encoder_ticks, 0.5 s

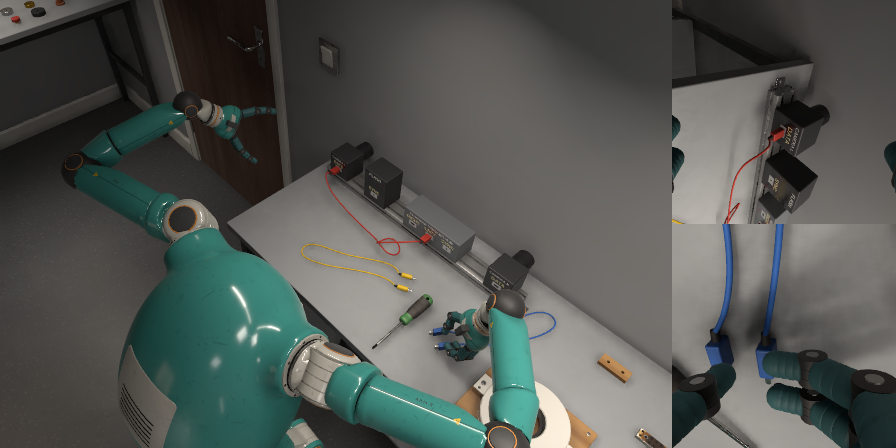R joints 67 101 -40 117 -63 78 -25, 397 -312 36, -11 31 -95, -51 -84 -21, 19, tips 0 -40 145, 12 -4 138, -12 -4 138. L joints 135 140 -95 125 -71 53 13, 437 441 192, 72 -25 -65, 69 13 71, 126, tips 0 75 145, 12 -74 147, -12 -74 147. Torso joints 386. Base. Camera -222 -583 1165, 45 49 -75, 73 -68 0
2807,3200,1594,3382,1336,2940,1765,19,0,-40,145,12,-4,138,-12,-4,138,3582,3646,963,3471,1242,2652,2193,126,0,75,145,12,-74,147,-12,-74,147,386,0,0,2048

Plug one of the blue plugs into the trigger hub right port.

2783,3188,1580,3392,1299,2907,1773,19,0,-40,145,12,-5,137,-12,-4,138,3582,3646,963,3471,1243,2652,2193,126,0,75,145,12,-74,147,-12,-74,147,386,0,0,2048
